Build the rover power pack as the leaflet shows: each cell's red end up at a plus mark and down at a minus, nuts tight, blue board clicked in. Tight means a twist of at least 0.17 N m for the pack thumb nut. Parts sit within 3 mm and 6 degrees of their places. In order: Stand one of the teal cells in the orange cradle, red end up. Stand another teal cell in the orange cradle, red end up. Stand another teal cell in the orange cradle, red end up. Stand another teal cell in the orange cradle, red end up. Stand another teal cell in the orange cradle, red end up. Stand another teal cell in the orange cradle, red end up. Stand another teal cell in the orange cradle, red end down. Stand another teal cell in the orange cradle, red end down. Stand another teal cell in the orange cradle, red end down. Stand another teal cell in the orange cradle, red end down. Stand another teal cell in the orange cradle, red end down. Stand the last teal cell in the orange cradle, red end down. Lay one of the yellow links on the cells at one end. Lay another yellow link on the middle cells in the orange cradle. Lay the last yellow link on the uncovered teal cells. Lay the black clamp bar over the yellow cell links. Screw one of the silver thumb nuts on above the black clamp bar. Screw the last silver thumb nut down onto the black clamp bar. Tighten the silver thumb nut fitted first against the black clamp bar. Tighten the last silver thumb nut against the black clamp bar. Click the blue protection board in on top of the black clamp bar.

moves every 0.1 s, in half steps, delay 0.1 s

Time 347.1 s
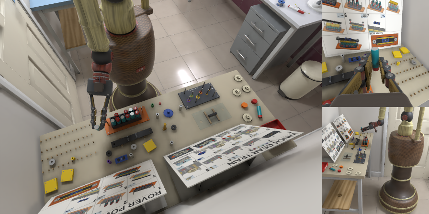C561 R433660318492545411401484501017e442525403

R442544529474524486500
R472560541477514489500
R496568544481508491500
R504568533485504492500
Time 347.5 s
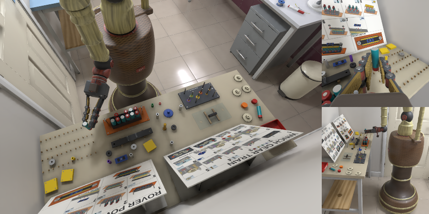C561 R423672325482528406402497517017e435548391

R504566517491502495500
R501562506
R501538504
R501512504500500500500
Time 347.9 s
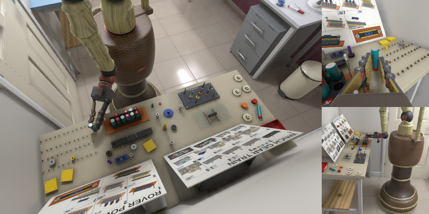C561 R423684327482524405402500518017e434562386

Re494508435
Re494506437
Re495506445
hold
